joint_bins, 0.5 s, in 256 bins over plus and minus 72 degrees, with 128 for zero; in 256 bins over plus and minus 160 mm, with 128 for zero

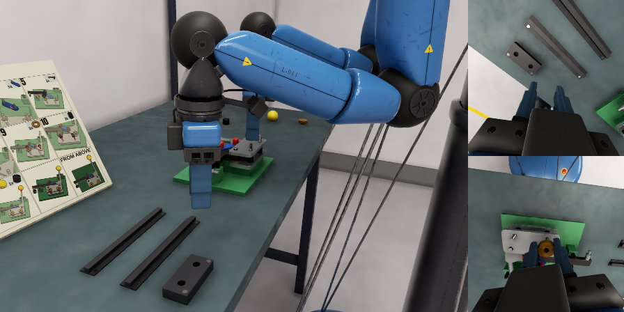R joints -46 2 109 0 -111 -154, 331 41 115, 0 0 -100, -34 94 -1, 27. L joints 35 -15 125 0 -110 -1, 287 361 115, 0 0 -100, 57 -82 0, 32. Torso joints 819. Base. Camera 36 794 379, 38 -85 -37, -91 -42 3

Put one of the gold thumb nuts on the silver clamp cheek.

128 128 125 128 130 128 58 128 128 128 128 128 128 87 128 128 128 128
